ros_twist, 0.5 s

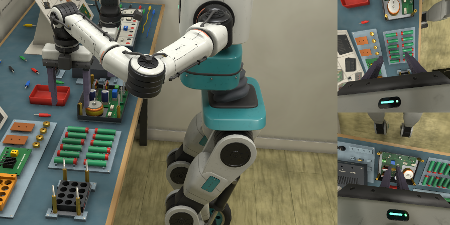R 357 28 121, -1 -1 -100, 5 100 -1, 18. L 446 297 163, 0 0 -100, -100 6 0, 80. Base. Camera 178 1660 984, -1 -85 -53, -100 -1 4

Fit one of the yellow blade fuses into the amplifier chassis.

right_twist: {linear: {x: -0.004, y: 0.185, z: -0.042}, angular: {x: 0.00, y: 0.00, z: 0.00}}
right_gripper: {position: 0.000}
left_twist: {linear: {x: 0.000, y: 0.000, z: 0.000}, angular: {x: 0.00, y: 0.00, z: 0.00}}
left_gripper: {position: 0.080}
cmd_vel: {linear: {x: 0.000, y: 0.000}, angular: {z: 0.000}}
